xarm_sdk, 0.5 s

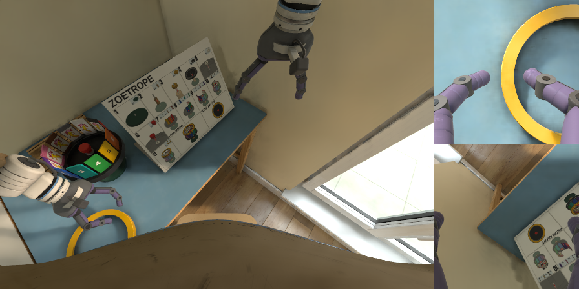R 391 -118 1043, 0 0 -100, 0 100 0, 126, tips 0 -74 146, 0 74 147. L 174 314 784, -17 -44 -88, -94 35 0, 34, tips 0 26 146, 0 -25 146. Base. Camera 90 2 1328, 50 0 -86, 0 -100 0
right.set_servo_cartesian([391.4, -118.2, 1043.4, -179.8, -0.1, 180.0])
right.set_gripper_position(850)
right.move_thumb(0.0, -74.4, 146.1)
right.move_index(0.0, 73.7, 146.7)
left.set_servo_cartesian([173.5, 314.1, 784.2, 179.8, -28.1, -110.1])
left.set_gripper_position(232)
left.move_thumb(0.0, 26.0, 145.5)
left.move_index(0.0, -25.0, 146.3)
base.move(0.0, 0.0, 0.0)

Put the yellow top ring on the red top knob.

right.set_servo_cartesian([391.4, -118.0, 1043.3, -179.8, -0.1, 180.0])
right.move_index(0.0, 73.6, 146.8)
left.set_servo_cartesian([174.3, 317.1, 758.9, 179.9, -28.1, -110.1])
left.set_gripper_position(196)
left.move_thumb(0.0, 22.0, 145.5)
left.move_index(0.0, -21.1, 146.3)
